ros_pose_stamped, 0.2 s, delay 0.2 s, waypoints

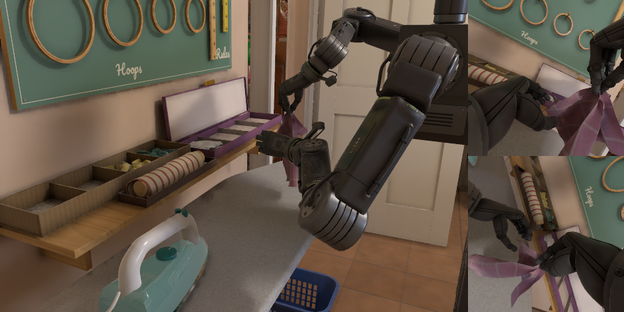R 432 -59 1134, 18 -29 -94, 86 51 0, 0, tips 11 38 103, 22 40 105, 2 40 106, -10 38 102, -23 40 92. L 455 -7 1062, 47 -85 -26, -87 -39 -29, 33, tips 13 -16 105, 18 -62 106, 3 -63 105, -11 -63 102, -23 -64 92. Base. Camera -9 1013 1366, 48 -82 -30, -86 -50 0
right_pose: {position: {x: 0.4325, y: -0.0593, z: 1.1343}, orientation: {x: 0.489, y: 0.855, z: -0.085, w: 0.153}}
right_gripper: {position: 0.0000}
right_thumb: {thumb_x: 0.0115, thumb_y: 0.0377, thumb_z: 0.1034}
right_index: {index_x: 0.0223, index_y: 0.0400, index_z: 0.1048}
right_middle: {middle_x: 0.0016, middle_y: 0.0399, middle_z: 0.1063}
right_ring: {ring_x: -0.0103, ring_y: 0.0383, ring_z: 0.1021}
right_little: {little_x: -0.0232, little_y: 0.0399, little_z: 0.0919}
left_pose: {position: {x: 0.4554, y: -0.0072, z: 1.0619}, orientation: {x: 0.614, y: -0.501, z: 0.565, w: 0.228}}
left_gripper: {position: 0.0332}
left_thumb: {thumb_x: 0.0128, thumb_y: -0.0164, thumb_z: 0.1045}
left_index: {index_x: 0.0177, index_y: -0.0619, index_z: 0.1055}
left_middle: {middle_x: 0.0034, middle_y: -0.0627, middle_z: 0.1051}
left_ring: {ring_x: -0.0106, ring_y: -0.0629, ring_z: 0.1022}
left_little: {little_x: -0.0228, little_y: -0.0643, little_z: 0.0918}
base: {forward: 0.0000, left: 0.0000, turn_left: 0.000}

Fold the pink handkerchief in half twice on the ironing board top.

right_pose: {position: {x: 0.4322, y: -0.0588, z: 1.1337}, orientation: {x: 0.486, y: 0.857, z: -0.086, w: 0.151}}
right_thumb: {thumb_x: 0.0150, thumb_y: 0.0550, thumb_z: 0.0953}
right_index: {index_x: 0.0170, index_y: 0.0305, index_z: 0.1006}
right_middle: {middle_x: 0.0039, middle_y: 0.0323, middle_z: 0.1019}
right_ring: {ring_x: -0.0103, ring_y: 0.0391, ring_z: 0.1021}
right_little: {little_x: -0.0231, little_y: 0.0406, little_z: 0.0919}
left_pose: {position: {x: 0.4548, y: -0.0081, z: 1.0614}, orientation: {x: 0.614, y: -0.501, z: 0.565, w: 0.228}}
left_gripper: {position: 0.0270}
left_thumb: {thumb_x: 0.0128, thumb_y: -0.0186, thumb_z: 0.1041}
left_index: {index_x: 0.0176, index_y: -0.0599, index_z: 0.1050}
left_middle: {middle_x: 0.0034, middle_y: -0.0606, middle_z: 0.1054}
left_ring: {ring_x: -0.0106, ring_y: -0.0590, ring_z: 0.1022}
left_little: {little_x: -0.0228, little_y: -0.0604, little_z: 0.0918}
base: {forward: 0.0001, left: -0.0002, turn_left: 0.000}
